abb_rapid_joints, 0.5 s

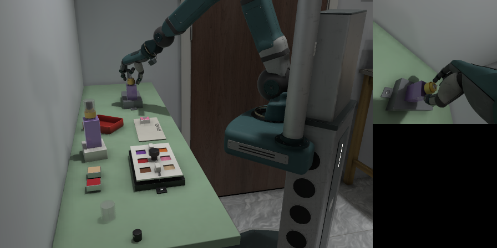R joints -6 14 116 -1 -21, 632 59 908, 29 -19 -94, 90 37 20, 24, tips 15 20 124, 15 74 125, 7 44 74. Torso joints 480. Camera -290 989 1218, 54 -76 -36, -82 -57 0
MoveAbsJ [-5.7,14.2,115.6,-1.0,-20.7], vmax, fine, tool0;
g_MoveTo 24.1;
Set_thumb [15.4,19.9,124.0];
Set_index [15.0,74.0,125.0];
Set_middle [6.6,43.9,73.9];
Set_torso [480.0];

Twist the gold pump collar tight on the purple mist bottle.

MoveAbsJ [-8.5,13.6,122.0,-13.5,-61.5], vmax, fine, tool0;
g_MoveTo 24.3;
Set_thumb [15.5,20.0,124.0];
Set_index [14.8,74.1,125.0];
Set_middle [6.6,43.7,73.6];
